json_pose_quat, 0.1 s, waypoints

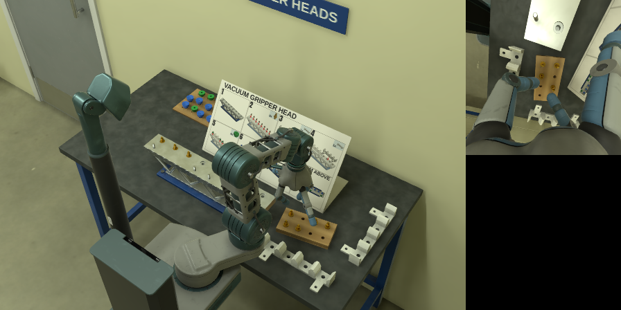R 430 -106 171, 0 1 -100, 89 -46 -1, 27, tips 0 -23 157, 124 0 138, 0 23 157, -124 0 138. Base. Camera -600 -693 1579, 54 44 -71, 61 -80 -3
{"arm": {"position": [0.430, -0.106, 0.171], "rotation": [0.004, -0.853, -0.521, -0.001], "gripper": 0.027, "thumb": [0.000, -0.023, 0.157], "index": [0.124, 0.000, 0.138], "middle": [0.000, 0.023, 0.157], "ring": [-0.124, 0.000, 0.138]}, "base": [0.000, 0.000, 0.000]}

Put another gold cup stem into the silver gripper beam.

{"arm": {"position": [0.430, -0.132, 0.133], "rotation": [-0.001, -0.855, -0.519, 0.002], "gripper": 0.028, "thumb": [0.000, -0.024, 0.157], "index": [0.124, 0.000, 0.139], "middle": [0.000, 0.024, 0.157], "ring": [-0.123, 0.000, 0.139]}}
